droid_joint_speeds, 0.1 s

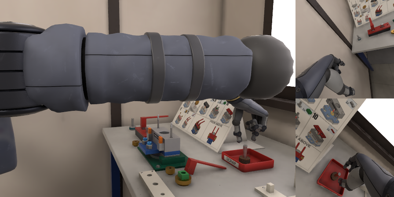R joints 90 46 -94 79 55 -73 75, 680 -344 83, 1 0 -100, 82 -58 1, 20, tips 15 22 124, 15 72 126, 6 43 74, -10 40 66, -21 40 59. L joints 36 63 -11 115 64 -91 24, 505 371 163, -1 0 -100, -100 7 1, 55, tips 15 2 124, 15 -92 128, 6 -44 75, -10 -41 66, -21 -39 60. Torso joints 580. Base. Camera -73 -542 308, 79 60 -15, 60 -80 0

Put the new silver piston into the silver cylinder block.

[0.00, -0.01, 0.00, -0.01, 0.00, 0.00, 0.00, 0.79, 0.000, 0.000, 0.000, 0.000, 0.000, 0.000, 0.000, 0.000, 0.000, 0.000, 0.000, 0.000, 0.000, 0.000, 0.000, 0.58, -0.64, -0.63, -0.43, -0.43, -0.08, -0.10, 0.48, 0.000, -0.018, 0.000, 0.000, 0.000, 0.000, 0.000, 0.000, 0.000, 0.000, 0.000, 0.000, 0.000, 0.000, 0.000, 0.000, 0.000, 0.000, 0.00]
